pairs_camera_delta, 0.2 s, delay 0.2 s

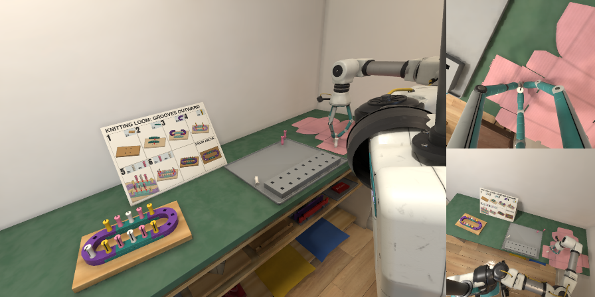R 532 -66 971, 11 89 43, 81 -34 48, 15, tips 0 -13 200, 13 7 200, -12 7 200. Base. Camera 1271, -11 -89 -44

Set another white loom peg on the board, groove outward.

position x=+0 y=+2 z=+1 grip=-15 thumb thumb_x=+0 thumb_y=+12 thumb_z=-4 index index_x=-14 index_y=-8 index_z=-5 middle middle_x=+14 middle_y=-8 middle_z=-5 | base forward=+0 left=+0 turn_left=+0.0
